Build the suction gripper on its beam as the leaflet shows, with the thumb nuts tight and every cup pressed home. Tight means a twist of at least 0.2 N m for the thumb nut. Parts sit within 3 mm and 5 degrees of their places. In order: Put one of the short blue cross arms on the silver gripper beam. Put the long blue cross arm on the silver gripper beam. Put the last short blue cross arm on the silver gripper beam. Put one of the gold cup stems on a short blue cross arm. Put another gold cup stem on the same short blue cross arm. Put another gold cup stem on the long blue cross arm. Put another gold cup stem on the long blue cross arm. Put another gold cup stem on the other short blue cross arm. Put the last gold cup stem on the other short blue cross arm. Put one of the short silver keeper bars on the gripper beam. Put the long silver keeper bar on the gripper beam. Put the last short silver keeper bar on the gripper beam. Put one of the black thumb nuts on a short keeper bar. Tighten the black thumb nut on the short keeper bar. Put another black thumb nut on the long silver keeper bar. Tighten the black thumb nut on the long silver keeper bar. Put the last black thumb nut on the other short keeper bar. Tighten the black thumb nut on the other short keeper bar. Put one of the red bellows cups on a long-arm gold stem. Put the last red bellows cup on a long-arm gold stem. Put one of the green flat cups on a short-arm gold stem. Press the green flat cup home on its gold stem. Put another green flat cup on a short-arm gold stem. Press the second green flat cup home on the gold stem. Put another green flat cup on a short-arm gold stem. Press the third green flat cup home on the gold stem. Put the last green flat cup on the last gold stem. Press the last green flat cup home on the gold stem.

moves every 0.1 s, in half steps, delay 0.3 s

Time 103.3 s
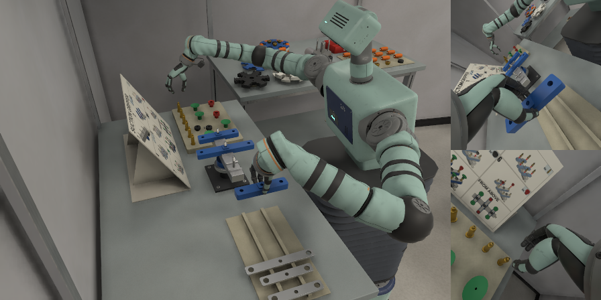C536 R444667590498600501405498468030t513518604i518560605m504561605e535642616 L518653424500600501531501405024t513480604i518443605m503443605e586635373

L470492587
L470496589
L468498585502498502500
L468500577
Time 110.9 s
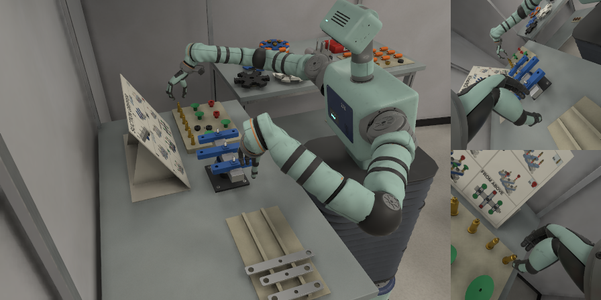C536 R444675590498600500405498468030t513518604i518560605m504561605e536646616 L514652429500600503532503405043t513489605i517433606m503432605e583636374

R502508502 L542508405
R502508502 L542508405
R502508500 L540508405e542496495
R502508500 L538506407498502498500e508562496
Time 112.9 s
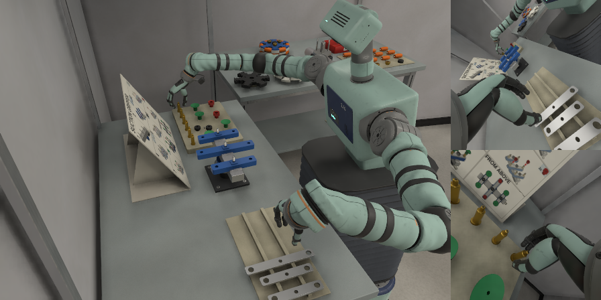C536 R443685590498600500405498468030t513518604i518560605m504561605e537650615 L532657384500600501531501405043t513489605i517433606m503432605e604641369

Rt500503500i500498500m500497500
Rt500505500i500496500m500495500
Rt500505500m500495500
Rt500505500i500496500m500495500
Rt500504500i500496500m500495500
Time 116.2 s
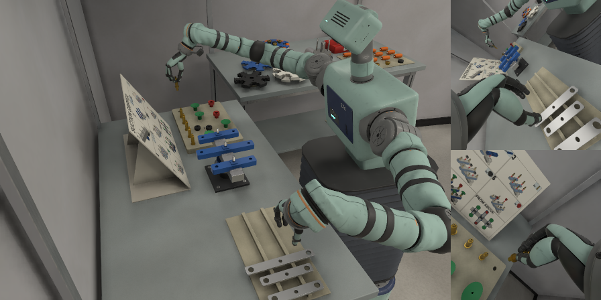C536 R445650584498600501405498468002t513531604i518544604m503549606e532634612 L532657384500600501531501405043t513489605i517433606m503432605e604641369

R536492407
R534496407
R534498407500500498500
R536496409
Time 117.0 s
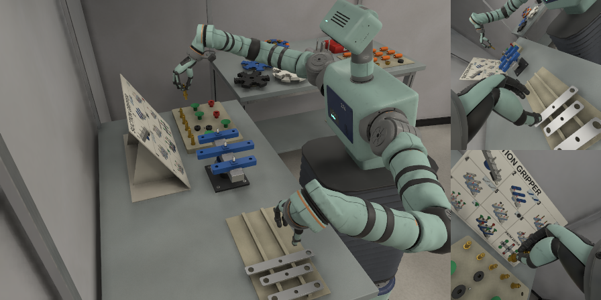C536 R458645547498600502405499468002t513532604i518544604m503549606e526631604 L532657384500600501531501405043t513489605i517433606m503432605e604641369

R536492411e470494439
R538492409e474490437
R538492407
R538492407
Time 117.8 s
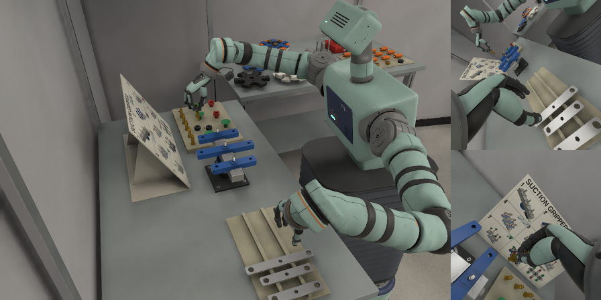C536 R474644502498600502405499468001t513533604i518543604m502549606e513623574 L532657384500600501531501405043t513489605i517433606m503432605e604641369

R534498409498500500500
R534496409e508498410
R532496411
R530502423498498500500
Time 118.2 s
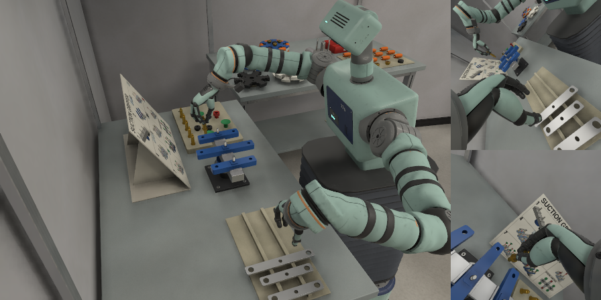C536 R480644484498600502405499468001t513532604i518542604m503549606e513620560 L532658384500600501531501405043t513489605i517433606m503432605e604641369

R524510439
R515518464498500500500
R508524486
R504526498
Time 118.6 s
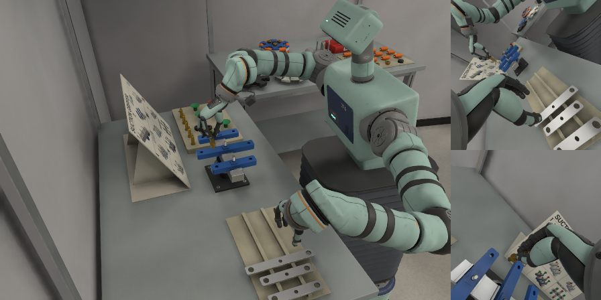C536 R488644462499600502405500468001t513532604i518542604m503549606e516619539 L532658384500600501531501405043t513489605i517433606m503432605e604641369

R502524502
R502518504
R504512504i499500499m501489494
R502504502
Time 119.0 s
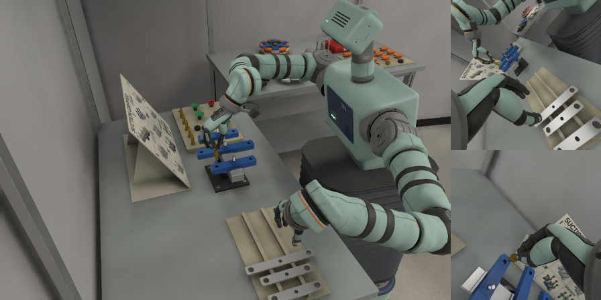C536 R489650458499600501405500468001t513532604i518542604m503549606e516621537 L532657384500600501531501405043t513489605i517433606m503432605e604641369

hold
R502496504m500490495
hold
hold
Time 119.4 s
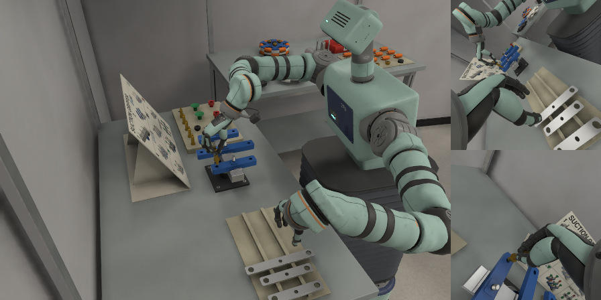C536 R489653458499600501405499468001t513532604i517543604m504550606e516624537 L532657384500600501531501405043t513489605i517433606m503432605e604641369

hold
hold
hold
R502498504m501489494
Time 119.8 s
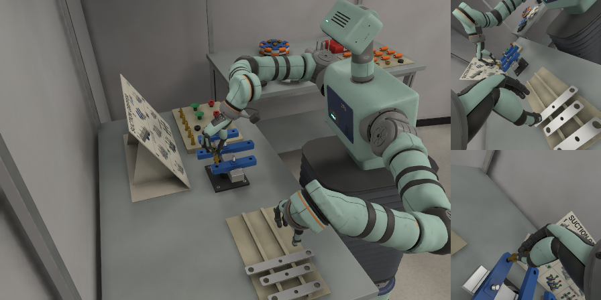C536 R489653458499600501405499468001t513532604i517543604m503550606e516624537 L532657384500600501531501405043t513489605i517433606m503432605e604641369

R502498506
hold
hold
R502496502
hold
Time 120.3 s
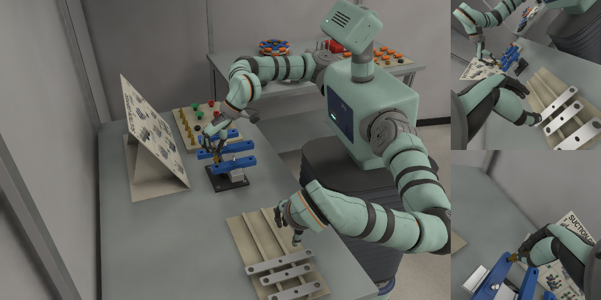C536 R489653459499600501405499468001t513532604i517543604m504550606e516624538 L532657384500600501531501405043t513489605i517433606m503432605e604641369

R502496502502500502500
R504498502
R504502502504500504500
R504504502504500508500i500500501
R504502502506500508500
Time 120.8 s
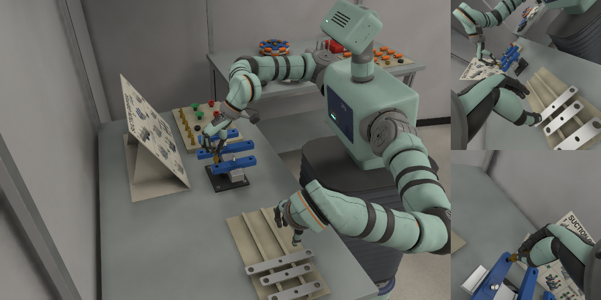C536 R489653459498600502405499468001t513532604i517543604m504550606e516623537 L532657384500600501531501405043t513489605i517433606m503432605e604641369

R504502502506500506500
R504500502504500506500
R504500502
hold
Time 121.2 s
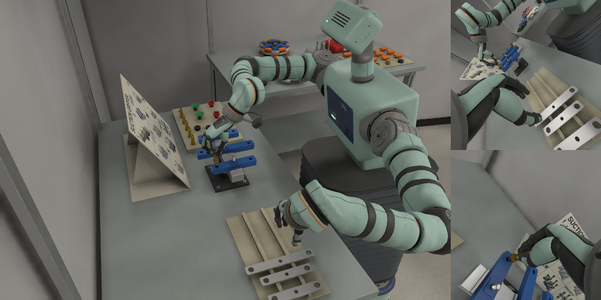C536 R489655458493600506405496468001t513532604i517543605m504550606e516623536 L532657384500600501531501405043t513489605i517433606m503432605e604641369

hold
hold
R504496502500500502500
R504496500
R504498500498500504500
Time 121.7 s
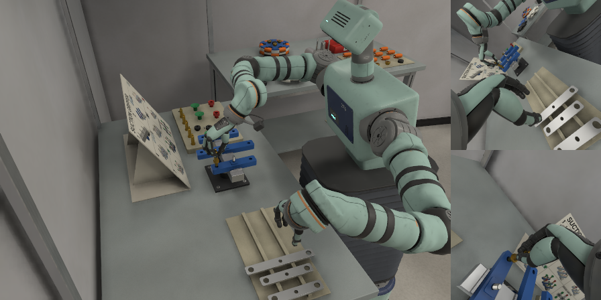C536 R489655458492599507405495468001t513532604i517543605m504550606e516623536 L532657384500600501531501405043t513489605i517433606m503432605e604641369

R504498500496500504500
hold
hold
hold
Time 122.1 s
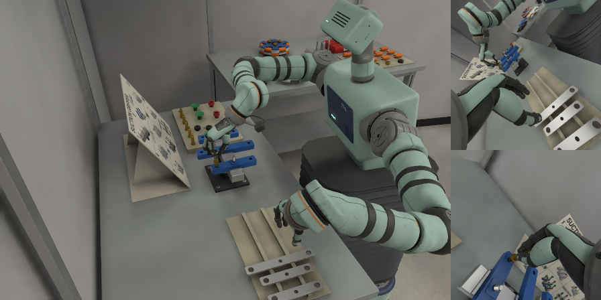C536 R489655458490599506406492468001t513532604i517543605m504550606e517623535 L532658384500600501531501405043t513489605i517433606m503432605e604641369

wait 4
R502498506
R502500506
R502502504
R502504504
R502504504
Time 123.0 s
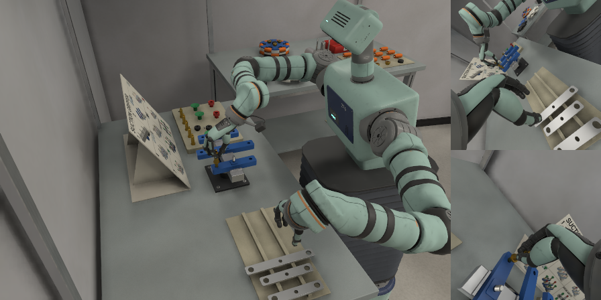C536 R489656458489599506406492468001t513532604i517543605m504550606e516624536 L532657384500600501531501405043t513489605i517433606m503432605e604641369

R502502502
hold
hold
hold
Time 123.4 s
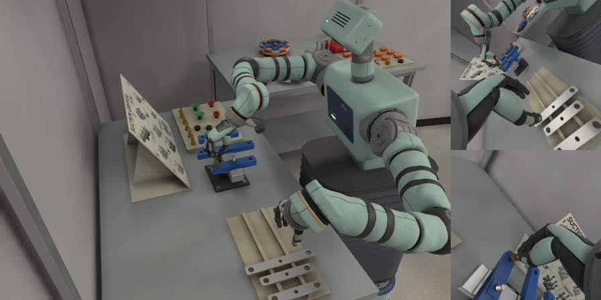C536 R489657458489599506406492468001t513532604i517543605m504550606e516625536 L532657384500600501531501405043t513489605i517433606m503432605e604641369

R504500504
R504504504
R502506502
R502506502
hold
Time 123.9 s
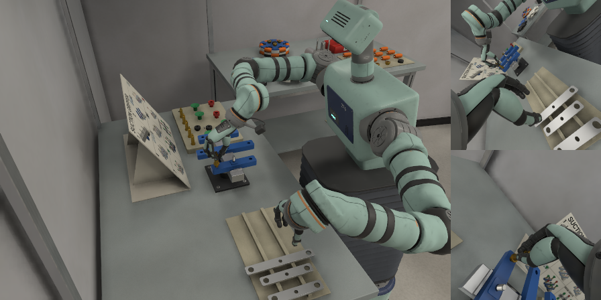C536 R490658458489599506406492468001t513532604i517543605m504550606e516625536 L532657384500600501531501405043t513489605i517433606m503432605e604641369

hold
hold
Rt499505499m500495498
Rt500501500m500499500
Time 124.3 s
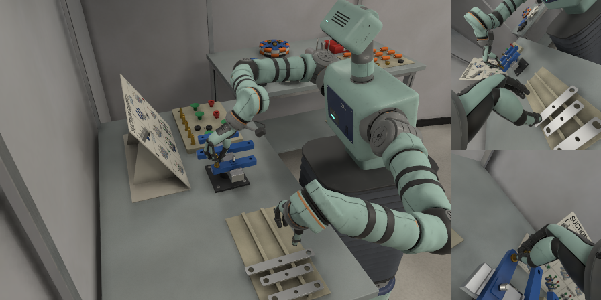C536 R490659458489599506406492468001t513532604i517543605m504550606e516626536 L532657384500600501531501405043t513489605i517433606m503432605e604641369

Rt500499500i500501500m500501500
Rt500499499i500502500m500501499
Rt500498499i500503500m500502499
Rt500497500i500504501m500502500
Rt500491501i500511501m500507500
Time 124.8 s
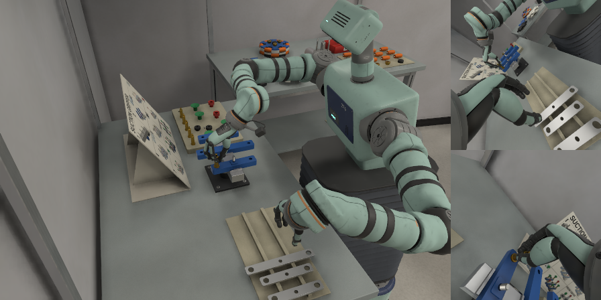C536 R490659458489599506406492468003t513531605i517543605m503552607e516626536 L532657384500600501531501405043t513489605i517433606m503432605e604641369

Rt500489501i500514501m500509500
Rt500491500i500512500m500506499
hold
hold
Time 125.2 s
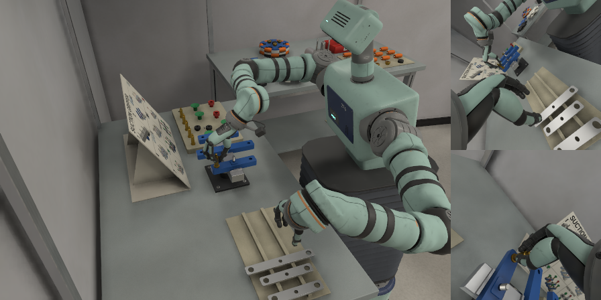C536 R490659458489599506406492468011t513527604i517548605m503555606e516626536 L532657384500600501531501405043t513489605i517433606m503432605e604641369

hold
Rt500499500
hold
hold
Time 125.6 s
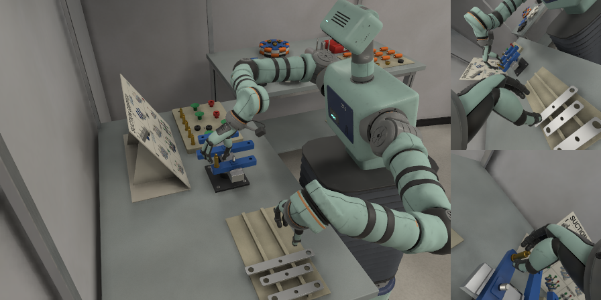C536 R490659458489599506406492468029t513519604i517560605m503561605e516626536 L532657384500600501531501405043t513489605i517433606m503432605e604641369

hold
R502490504
R502478504
R500462502
R500448504
R496438512
R493438526
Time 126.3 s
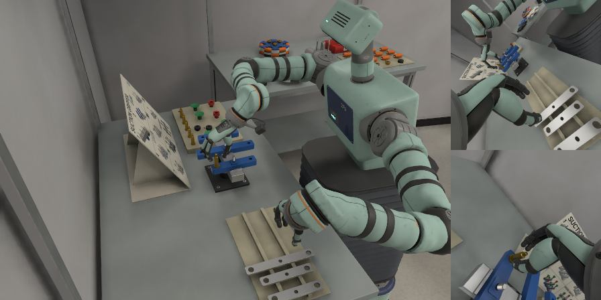C536 R490656458489599506406492468029t512518604i517560605m503561605e516625536 L532657384500600501531501405043t513489605i517433606m503432605e604641369

R483460554
R474486581498500498500
R470500595
R471504601500500498500e484526588
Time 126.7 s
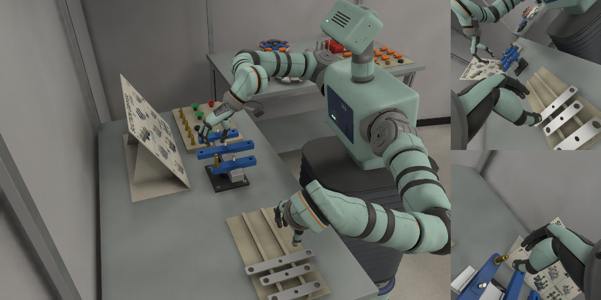C536 R487644464489599506406491468030t512518604i517560605m503561605e516617541 L532658383500600502531502405043t513489605i517433606m503432605e604641369

R471506603500500498500
R469504601500500496500
R467502599
R467504597500500498500
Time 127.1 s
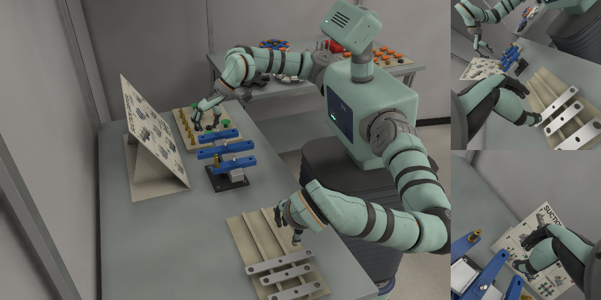C536 R481645482490599504406492468030t512518604i517560605m503561605e513620556 L532658384500600502531501405043t513489605i517433606m503432605e604641369

R469504597
R471504599500502498500
R471504597500502496500
R471504597
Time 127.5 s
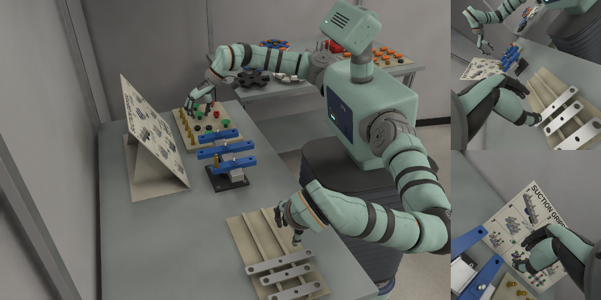C536 R473646504492600503406493468030t512518604i517560605m503561605e514625576 L532657384500600502531501405043t513489605i517433606m503432605e604641369

R469502597500500498500e526524559
R467502599
R467502599498500498500
R469502597
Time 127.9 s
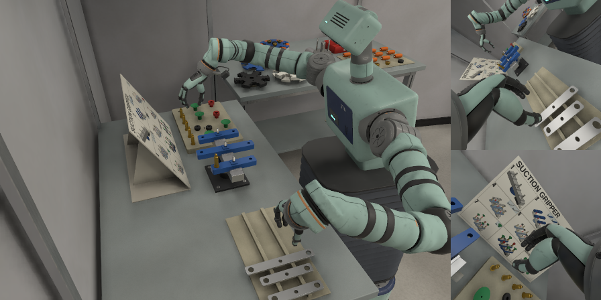C536 R467648525494600503405495468030t512518604i517560605m503561605e519628593 L532657384500600502531501405043t513489605i517433606m503432605e604641369

R467504597500500498500
R467506597
R467508597500500498500
R467512597
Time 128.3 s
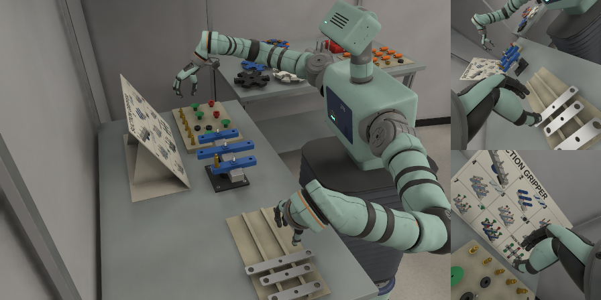C536 R459649546495600502405496468030t512518604i517560605m503561605e526632605 L532657384500600502531501405043t513489605i517433606m503432605e604641369

R470526587500502498500
R476540575
R485554550500500500500
R493566530
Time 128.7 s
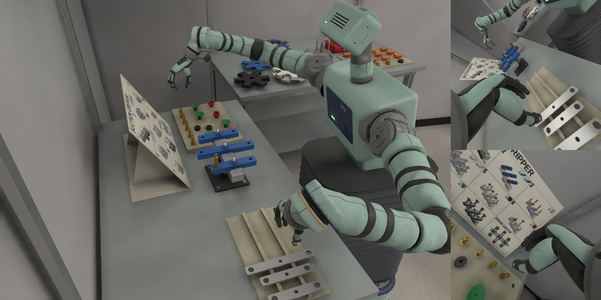C536 R450653569497600501405498468030t512518604i517560605m503561605e532634612 L532657384500600501531501405043t513489605i517433606m503432605e604641369

R498570512
R500568502
R500556498
R502544500
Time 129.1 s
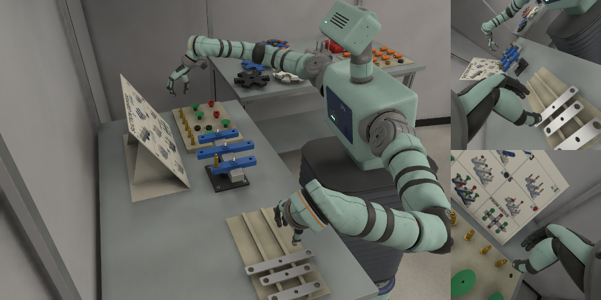C536 R448667577498600501405498468030t512518604i517560605m503561605e535640615 L532657384500600501531501405043t513489605i517433606m503432605e604641369

R502532500
R502526500
R502524502
R502524502
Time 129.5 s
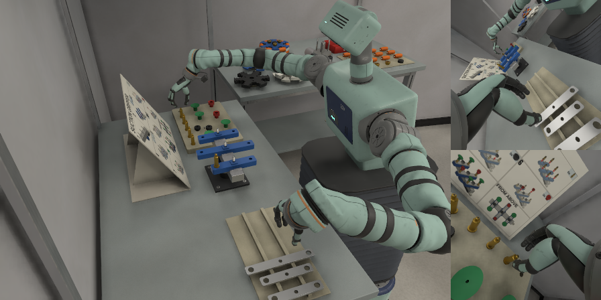C536 R447678577497600501405498468030t512518604i517560605m503561605e536645616 L532657384500600501531501405043t513489605i517433606m503432605e604641369

R502520500
R502516502
R502508502
hold
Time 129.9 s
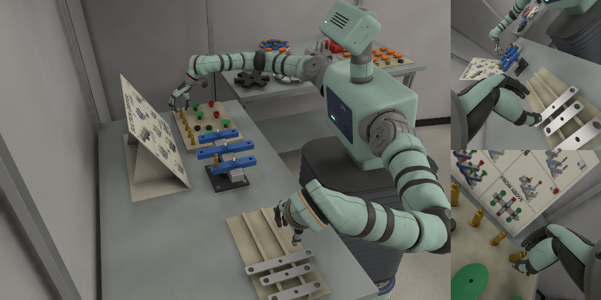C536 R447684577497600501405498468030t512518604i517560605m503561605e536648616 L532657384500600501531501405043t513489605i517433606m503432605e604641369

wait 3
R502496500
hold
hold
Rt500502500i500498500m500497500
Rt500505500i500495500m500495500
Rm500495500
Rt500504500i500495500m500495500
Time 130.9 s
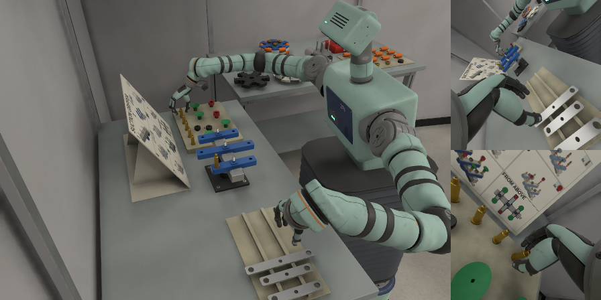C536 R447685577497600501405498468029t512518604i517560605m503561605e536648616 L532657384500600501531501405043t513489605i517433606m503432605e604641369

Rt500504500i500495500m500495500
Ri500495500m500495500
Rt500503500i500495500m500495500
Rt500504500i500495500m500495500
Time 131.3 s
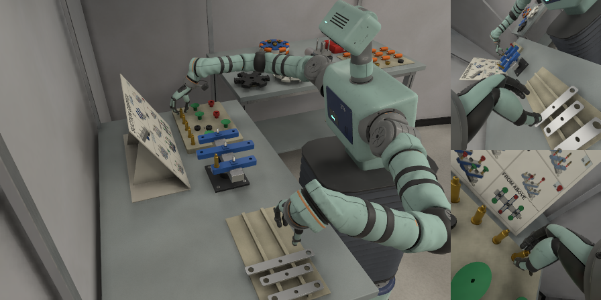C536 R447685577497600501405498468019t513523604i517554605m503555605e536648616 L532657384500600501531501405043t513489605i517433606m503432605e604641369

Rt500504500
Rt500504500
Rt500505499i500496499m500498499
Rt501515494i500490496m500494497
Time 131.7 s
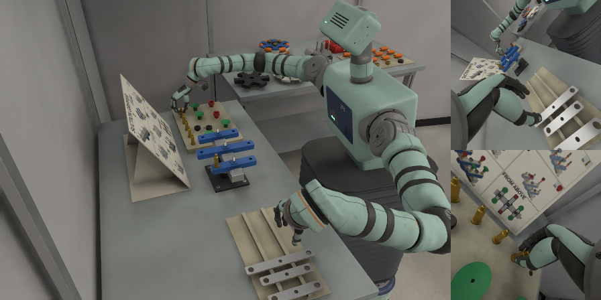C536 R447685577497600501405498468009t513527604i517548605m503549606e536648616 L532657384500600501531501405043t513489605i517433606m503432605e604641369

Rt502522490i499485493m501491495
Rt501514495i499492497m501493497
Rt500509497i500498499m501491496
Rt499507498i501497499m500492497
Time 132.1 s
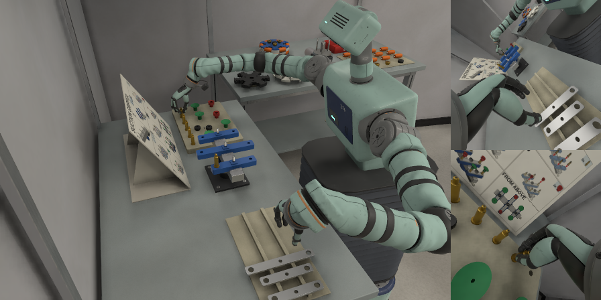C536 R447685577497600501405498468002t513531604i518544604m503548605e536648616 L532657384500600501531501405043t513489605i517433606m503432605e604641369

Rt499507498
R502498500t499505499i500498500m501494498
Rt500502499i499500500m501498499
Rt500500499i500501500m500501500
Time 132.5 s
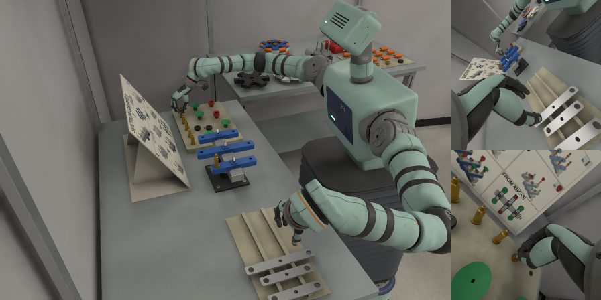C536 R447685577497600501405498468000t514532603i517541603m503548606e536648616 L532657384500600501531501405043t513489605i517433606m503432605e604641369

Rt500499500i500502500m500502500
Rt500499500i500503500m500502500
Rt500498500i500503500m500503500
Rt499495500i500507500m500505499
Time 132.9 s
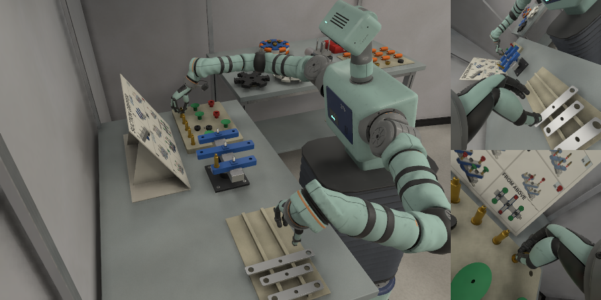C536 R447685577497600501405498468003t515531603i517542604m503550606e536649616 L532657384500600501531501405043t513489605i517433606m503432605e604641369

Rt499494500i500508501
Rt499495501i500508502
Rt499497501
Ri500503501
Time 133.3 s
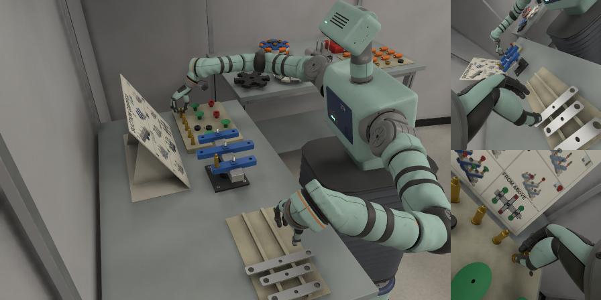C536 R447685577497600501405498468010t514528604i517547604m503554605e536649616 L532657384500600501531501405043t513489605i517433606m503432605e604641369

hold
R504496500
hold
R504496498
R504496498
hold
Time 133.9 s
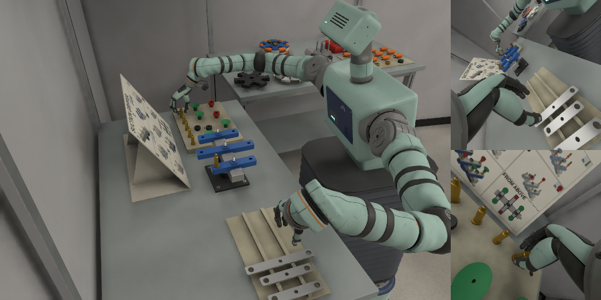C536 R447685577497600501405498468019t513523605i517554606m503555605e536648616 L532657384500600501531501405043t513489605i517433606m503432605e604641369

hold
Rt500505500i501497500m500496500
hold
Rt500506500i500497500
Rt500504500i500496500m500496501
Ri500497500m500496500
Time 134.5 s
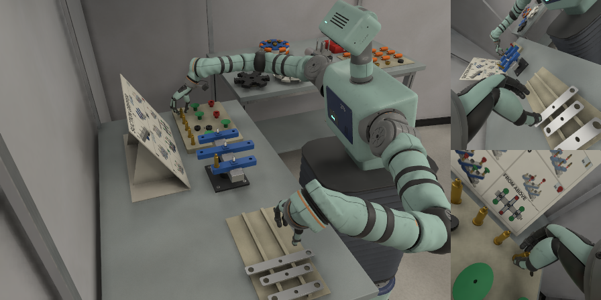C536 R448685576497600501405498468017t513524605i517554606m503555605e536648616 L532657384500600501531501405043t513489605i517433606m503432605e604641369

Rm500496500
Rt500502500m501495499
Rm501495499
Rt499504499m501494498
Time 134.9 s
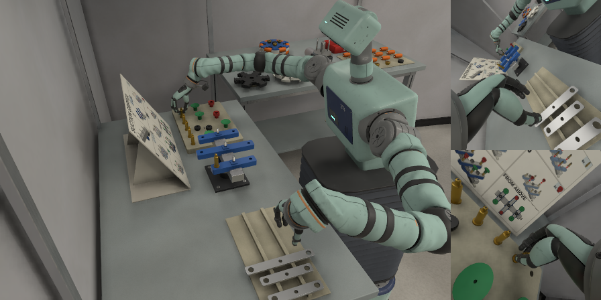C536 R448685576497600501405498468007t513530605i518549606m503550606e536648616 L532657384500600501531501405043t513489605i517433606m503432605e604641369

Rm500494497
Rt498504499
Rm499496498
Rt498503499m500498499
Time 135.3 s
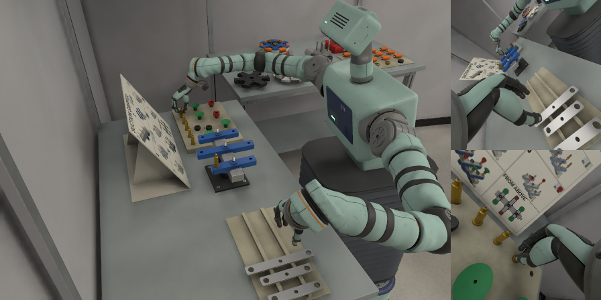C536 R448685576497600501405498468006t514529605i518549606m504548606e536648616 L532657384500600501531501405043t513489605i517433606m503432605e604641369

Rt500501500m500499500
Rt500499500i500501500m501500500
Rt500498500i500502500m501501500
Rt500498500i500503500m500502500
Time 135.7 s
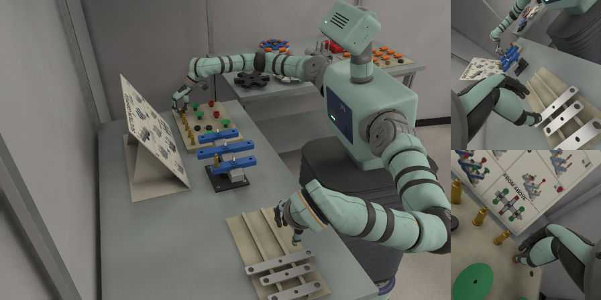C536 R448685576497600501405498468006t513530605i518549606m503547605e536648616 L532657384500600501531501405043t513489605i517433606m503432605e604641369

Rt500497500i500503500m500503500
Rt500495500i500505500m500506500
Rm500506500
hold
